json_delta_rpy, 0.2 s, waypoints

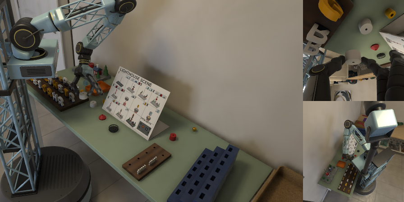R 302 78 120, -8 -57 -81, 96 -28 10, 42, tips 0 -35 176, 30 108 170, 0 30 178, -30 108 170. Base. Camera 331 -1312 951, 24 81 -54, 97 -24 8

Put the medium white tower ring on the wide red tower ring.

{"arm": {"position": {"x": 10.4, "y": 50.4, "z": 26.8}, "rotation": {"roll": -0.5, "pitch": 0.4, "yaw": 15.9}, "grip": 0.18, "thumb": {"thumb_x": 0.0, "thumb_y": 9.1, "thumb_z": -1.9}, "index": {"index_x": 0.0, "index_y": -7.8, "index_z": 4.4}, "middle": {"middle_x": 0.0, "middle_y": -12.1, "middle_z": -3.0}, "ring": {"ring_x": 0.0, "ring_y": -2.0, "ring_z": 1.1}}}
